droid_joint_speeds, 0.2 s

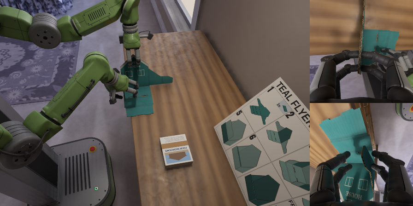R joints -39 -17 26 98 150 96 30, 420 66 789, 36 26 -89, -89 38 -25, 50, tips 19 -33 146, 18 33 147, -18 33 146, -18 -33 146. L joints 1 -20 72 56 135 141 -149, 476 162 862, -2 -16 -99, -13 -98 16, 0, tips 18 5 129, 18 -9 129, -18 -9 129, -18 6 127. Torso joints 694. Base. Camera 369 -500 1406, 19 60 -78, 96 -28 1

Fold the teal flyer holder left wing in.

[0.06, 0.15, 0.04, -0.18, -0.02, 0.08, -0.54, 0.60, 0.000, 0.000, 0.000, 0.000, 0.000, 0.000, 0.000, -0.005, 0.000, 0.000, 0.000, 0.000, 0.00, 0.00, 0.00, 0.00, 0.00, 0.00, 0.00, 1.00, 0.000, 0.000, 0.000, 0.000, 0.000, 0.000, 0.000, 0.000, 0.000, 0.000, 0.000, 0.000, 0.000, 0.000, 0.000, 0.00]
